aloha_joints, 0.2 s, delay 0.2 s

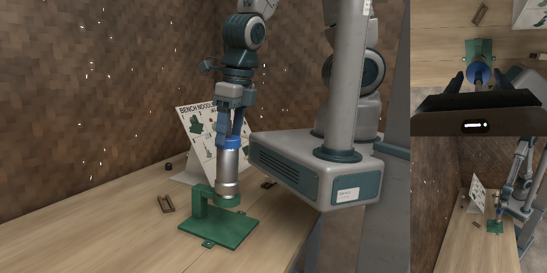R joints -69 10 24 143 -23 26 71, 78 316 240, 10 8 -99, 66 -75 0, 72. Torso joints 552. Base. Camera -492 561 390, 92 -30 -24, -31 -95 0
[-1.196, 0.172, 0.412, 2.487, -0.402, 0.445, 1.236, 0.65, 0.552, 0.000, 0.000, 0.000]

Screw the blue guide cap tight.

[-1.055, 0.218, 0.496, 2.421, -0.210, 0.541, 0.906, 0.65, 0.552, 0.000, 0.000, 0.000]
